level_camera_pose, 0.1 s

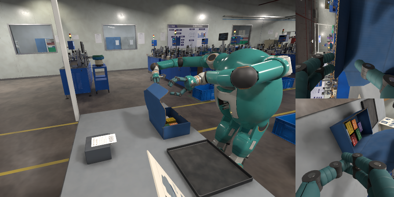R 68 331 1144, 7 65 -76, -15 -75 -65, 0, tips 0 0 141, 12 2 144, -12 3 145. L 129 243 850, -94 21 -25, 19 98 11, 36, tips 0 27 145, 12 -26 147, -12 -26 147. Base. Camera 1304, -1 33 94, 100 3 0
R517583536507565424485425435000t500500500i500500500m500500500 L532561463406521475519598511036t500500500i500500500m500500500 B500500500

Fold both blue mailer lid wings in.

R516582535508563422472427438008t500485504i500512502m500511501 L537561459406530481525594522035
